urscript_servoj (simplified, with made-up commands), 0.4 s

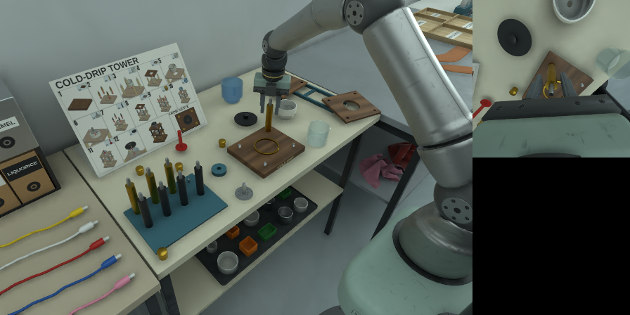R joints 5 45 -9 82 7 53 36, 637 -112 109, 1 -1 -100, -78 -63 0, 36. Torso joints 520. Base. Camera 30 561 690, 57 -49 -66, -65 -76 1
servoj([0.0845, 0.7795, -0.1556, 1.4351, 0.1308, 0.9250, 0.6216])
rq_move(171)
set_torso([0.520])
set_base([0.000, 0.000, 0.0000])

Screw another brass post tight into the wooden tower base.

servoj([0.1552, 0.7739, -0.0416, 1.4361, 0.0261, 0.9205, 0.1907])
